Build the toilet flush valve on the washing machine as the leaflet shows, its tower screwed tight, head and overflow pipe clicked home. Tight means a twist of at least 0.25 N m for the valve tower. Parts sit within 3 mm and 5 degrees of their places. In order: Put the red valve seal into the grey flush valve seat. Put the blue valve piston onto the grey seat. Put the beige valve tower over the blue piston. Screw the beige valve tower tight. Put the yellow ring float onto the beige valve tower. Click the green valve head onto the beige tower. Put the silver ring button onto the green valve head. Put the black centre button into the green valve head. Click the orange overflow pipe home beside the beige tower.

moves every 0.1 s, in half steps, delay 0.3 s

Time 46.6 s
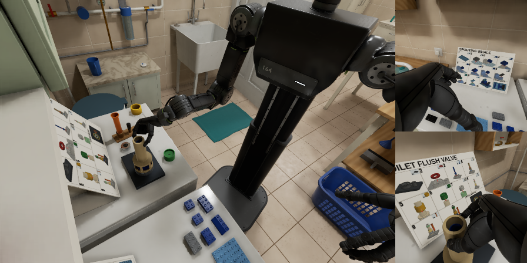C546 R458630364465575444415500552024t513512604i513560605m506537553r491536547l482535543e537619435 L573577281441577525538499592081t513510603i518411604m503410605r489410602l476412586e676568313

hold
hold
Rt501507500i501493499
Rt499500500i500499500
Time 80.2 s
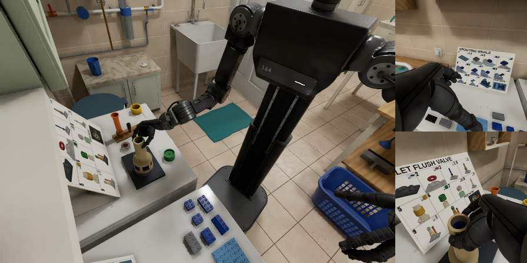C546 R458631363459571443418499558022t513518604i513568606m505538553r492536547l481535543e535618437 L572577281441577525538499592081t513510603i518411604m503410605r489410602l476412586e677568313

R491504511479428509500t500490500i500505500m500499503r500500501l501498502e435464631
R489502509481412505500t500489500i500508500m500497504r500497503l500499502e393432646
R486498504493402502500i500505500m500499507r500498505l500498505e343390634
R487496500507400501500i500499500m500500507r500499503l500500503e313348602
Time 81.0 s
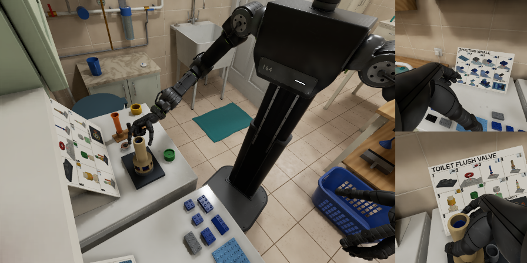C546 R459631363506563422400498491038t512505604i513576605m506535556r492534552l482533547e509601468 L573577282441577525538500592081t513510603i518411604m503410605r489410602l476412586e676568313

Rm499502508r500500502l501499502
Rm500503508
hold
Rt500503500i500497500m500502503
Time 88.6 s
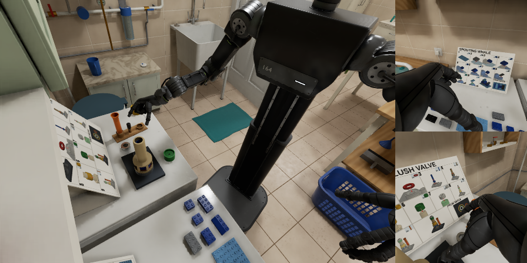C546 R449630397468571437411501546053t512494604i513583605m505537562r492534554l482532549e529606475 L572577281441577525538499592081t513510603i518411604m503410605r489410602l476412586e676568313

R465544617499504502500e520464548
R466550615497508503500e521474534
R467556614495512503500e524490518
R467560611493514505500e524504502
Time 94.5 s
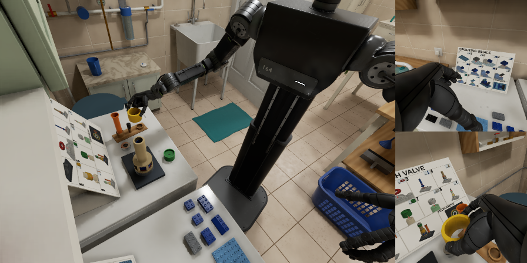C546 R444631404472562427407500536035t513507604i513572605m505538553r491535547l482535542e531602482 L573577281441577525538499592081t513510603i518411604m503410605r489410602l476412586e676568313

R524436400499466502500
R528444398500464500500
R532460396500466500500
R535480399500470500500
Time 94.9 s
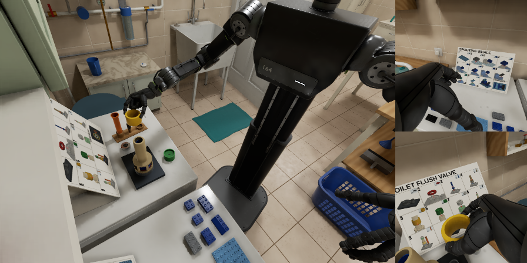C546 R448620388484562423402500520035t513507604i513572605m505538553r491535547l482535542e522599481 L572577281441577525538500593081t513510603i518411604m503410605r489410602l476412586e676568313

R534502419498478499500
R528516442498486499500
R517516470
R509508489
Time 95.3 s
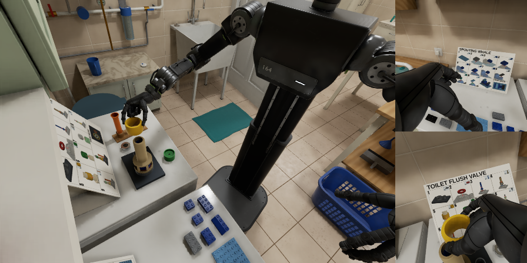C546 R455614368500562421400500499035t513507604i513572605m505538553r491535547l482535542e509598471 L572577281441577525538499593081t513510603i518411604m503410605r489410602l476412586e676568313

R503502500
hold
hold
hold
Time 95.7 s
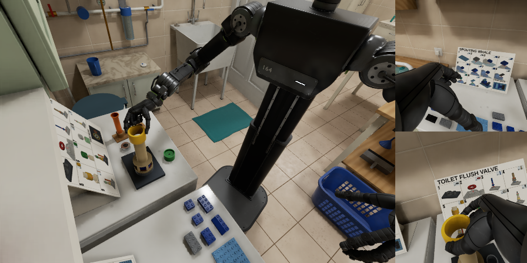C546 R457616364503561421400500496035t513507604i513572605m505538553r491535547l482535542e509600468 L573577281441577525538499592081t513510603i518411604m503410605r489410602l476412586e676568313

hold
hold
R500498506
hold
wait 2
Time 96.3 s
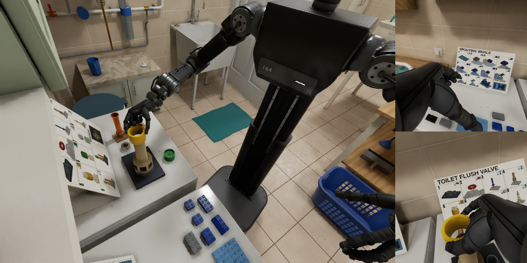C546 R457617364503561421400500496035t513507604i513572605m505538553r491535547l482535542e509600468 L572577281441577525538499592081t513510603i518411604m503410605r489410602l476412586e676568313

R503522503
R503544505e513510500
R503572505e522516495
R502586504e527522489
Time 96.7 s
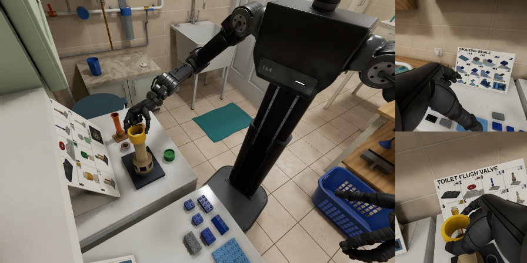C546 R457617364503561421400500496035t513507604i513572605m505538553r491535547l482535542e509600469 L572577281441577525538499592081t513510603i518411604m503410605r489410602l476412586e676568313

R500594503e531526482
R503594503e531528479
R503582503e525524479
R502564501
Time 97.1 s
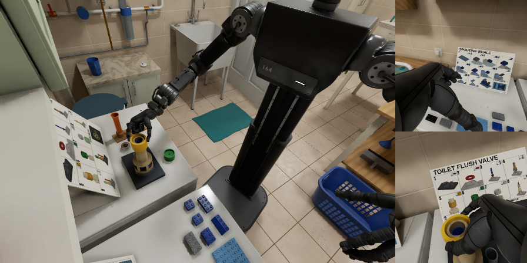C546 R457630364503561421400500496035t513507604i513572605m505538553r491535547l482535542e512603468 L573577281441577525538499592081t513510603i518411604m503410605r489410602l476412586e676568313

R502546501
R502530501
R500516503
hold
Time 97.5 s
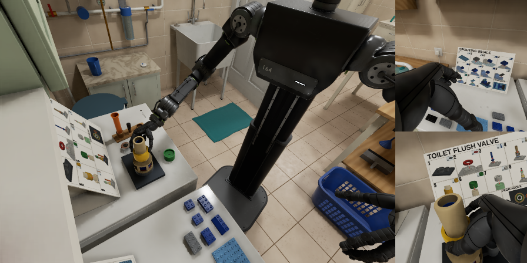C546 R458645364503561421400500496035t513507604i513572605m505538553r491535547l482535542e518607464 L572577281441577525538499593081t513510603i518411604m503410605r489410602l476412586e676568313

hold
hold
Rt500506500i500494500
R500496503t499500500i500499500
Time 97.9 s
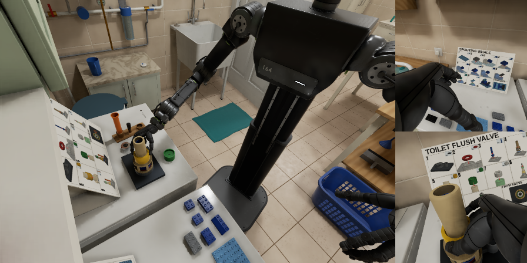C546 R458647364503561421400500496035t513507604i513572605m505538553r491535547l482535542e518608463 L573577281441577525538499592081t513510603i518411604m503410605r489410602l476412586e676568313

Rt500499500i500501500
R500496503t500499500i500502500
R501484508t500498500i500502500
R505472519t500497500i500503500
R511462540503498500500t500492500i500508500m500499503r500500502l500499503
R522464561507496501500t500491500i500508500m500500505r500499503
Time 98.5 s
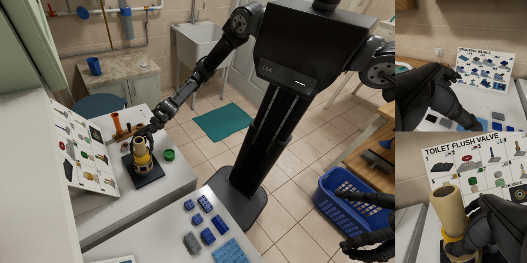C546 R457646365503561421400500496039t512505604i512574605m505538553r491535547l482535542e518608464 L572577281441577525538499592081t513510603i518411604m503410605r489410602l476412586e676568313

R542482572512494502500i500506500m500500505r500499506l501498505
R560510571517492501500m500500505l500500503e523466569
R575546557522488502500m500499504r500500504l500500502
R580572538524484502500m500499503r500499502l500500501
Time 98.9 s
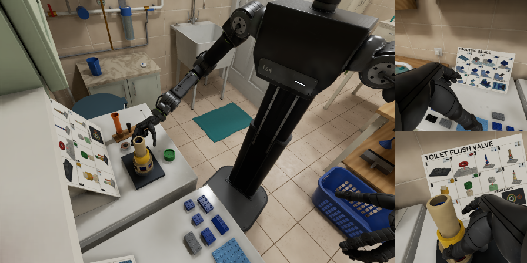C546 R461641374504565424400500495052t512495604i512583605m505537557r491534551l482534546e519603474 L572577281441577525538499592081t513510603i518411604m503410605r489410602l476412586e676568313

R577590523526482503500r500500502l500500501
R569594514526480503500m500500501r500500501
R549584507522482502500l501500501
R530566504514488502500
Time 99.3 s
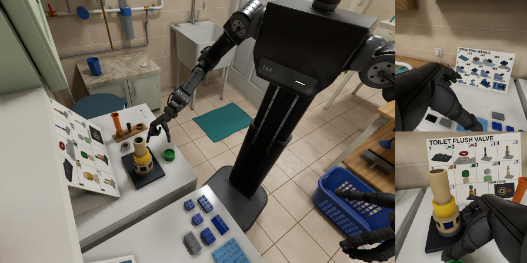C546 R475652382509575434401499486053t512495604i512584605m505536562r491534555l481534548e525601480 L573577281441577525538499592081t513510603i518411604m503410605r489410602l476412586e676568313

R513538503509494502500
hold
R502502501l500499501
hold
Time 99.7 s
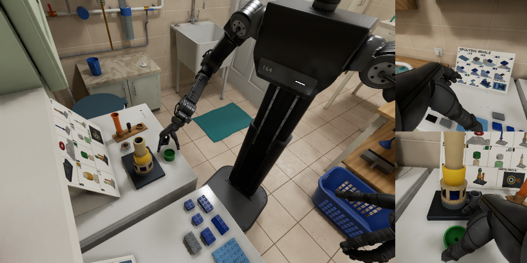C546 R482665383513581443402500478053t512495604i512584605m505536562r491534555l482534549e527603478 L573577281441577525538499593081t513510603i518411604m503410605r489410602l476412586e676568313

hold
R500512503t500501500i500498500
R499524504t501513502i501489502m500500499r500500499l500500499
R500530503t500502500i500500499m500500501r500500501l501500500
R502528501t500509501i500492501m500500499r501500500
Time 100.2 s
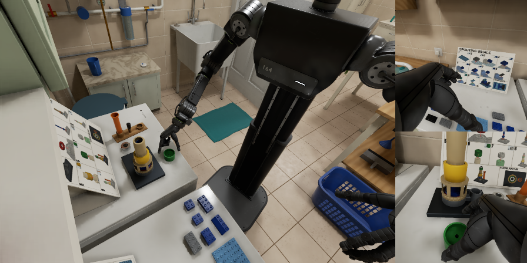C546 R482666383512582444403500478053t512495604i512584605m505536562r491534555l482533550e528604478 L573577281441577525538499592081t513510603i518411604m503410605r489410602l476412586e676568313

R502518501t501524499i501477500m500500498r500500498l500501499
Rt500496499i500503499m500500501r500500501l500500501
Rm500500501r500500501l500500501
Rt500486498i500514498
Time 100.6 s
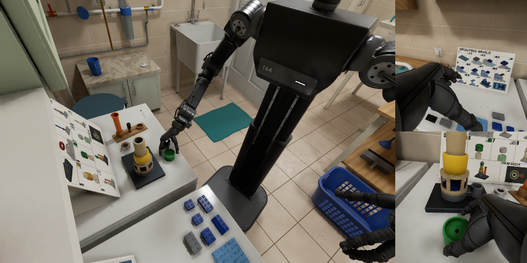C546 R482671383513582444403500477032t513509606i513570607m505537561r492534555l482533549e529606475 L573577281441577525538499592081t513510603i518411604m503410605r489410602l476412586e676568313

Rt500494499i500505499
Rt500502500i500497500
R502500501t500510500i500490500
Rt500513500i500488500
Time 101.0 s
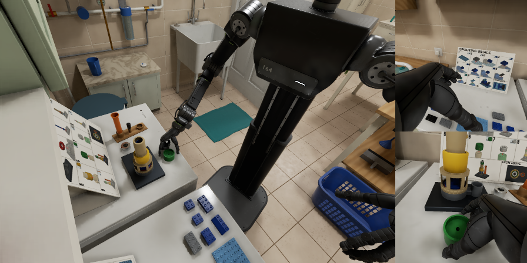C546 R482672383513582444403500477049t513497604i513582605m505536562r492534556l482533550e529606475 L573577281441577525538499592081t513510603i518411604m503410605r489410602l476412586e676568313

Rt500512500i500488500
R500500503t500502500i500498500
Rt500505500i500494500m500500499r500500499l500500499
Rt501510499i501490499m500500497r500500497l500500498
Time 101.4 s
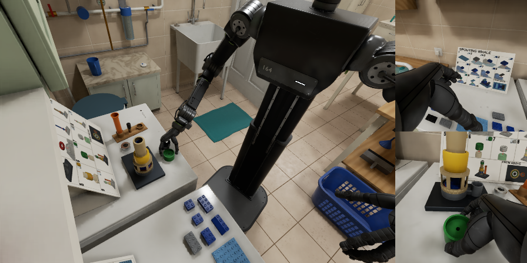C546 R482672383512582444403500478034t513507604i513571605m505536562r492534556l482533550e529606475 L573577281441577525538499592081t513510603i518411604m503410605r489410602l476412586e676568313

Rt501512499i501488499l501500498
R502496501t500513499i501487499m500500497r500500497l501500498
R502480501m500500497l501500498
R500460500r500500498l500500498e482482519
R498430499498502499500m500500497r500500498l500500498
R497404495498504499500
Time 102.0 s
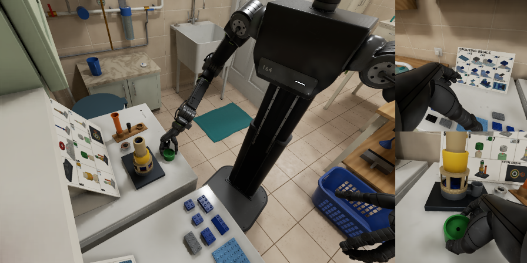C546 R482672383513582444403500478030t513510604i513568605m505537559r492534553l483533548e529606475 L573577281441577525538499592081t513510603i518411604m503410605r489410602l476412586e676568313

R493388489500506500500m500500498r500500498l500500498
R491380482500508500500
R488378477t502513498m500501498r500501498l500501498e456476505
R484378476498504499500e447476498
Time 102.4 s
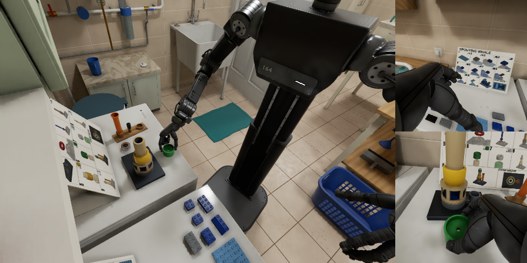C546 R481658383512582444402500479030t512510605i513568606m505537555r492534550l483533545e525601480 L572577281441577525538499592081t513510603i518411604m503410605r489410602l476412586e676568313

R477380475e438474490
R469382474e435474482
R455392473t500512499i501487498r499501499l500501500e431472473
R442410470e430474465
